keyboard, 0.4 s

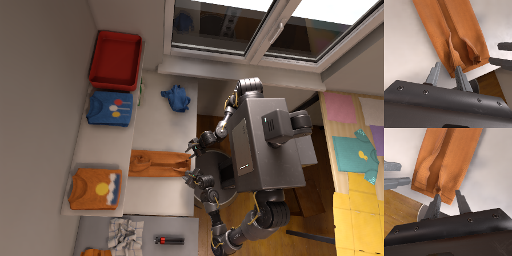R 179 1376 313, -43 87 -25, -51 0 86, 36. L 164 1376 179, -41 87 29, 57 0 82, 36. Base. Camera 1434, 13 93 33, 99 -14 0

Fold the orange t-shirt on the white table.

R> f8 L> f8
